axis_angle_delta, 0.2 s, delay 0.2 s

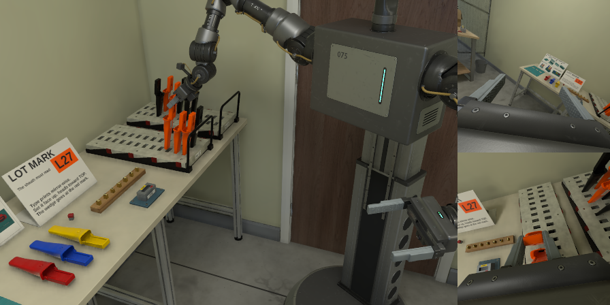R 356 -699 267, 36 -63 -68, -87 -49 0, 35. L 468 337 336, 84 -53 -7, -52 -84 16, 110. Base. Camera 1074 658 871, -51 -71 -49, -80 60 -4

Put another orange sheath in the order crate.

right position: -0.4 0.7 -1.7; rotation: 0.81 0.55 0.19 0.1; gripper: 3.0
